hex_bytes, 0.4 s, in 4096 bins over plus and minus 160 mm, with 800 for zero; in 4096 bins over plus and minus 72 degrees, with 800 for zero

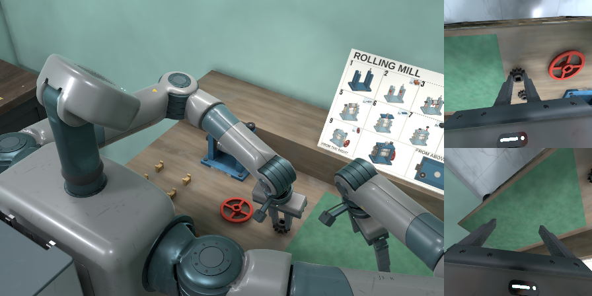R 364 891 708, 33 94 8, -25 0 97, 120. L 176 971 860, 16 94 30, -88 0 47, 28. Base. Camera 1008, 1 64 77, 100 -1 0

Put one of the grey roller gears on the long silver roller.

8008008008008008000FB77F80769B800800800DB9800800800
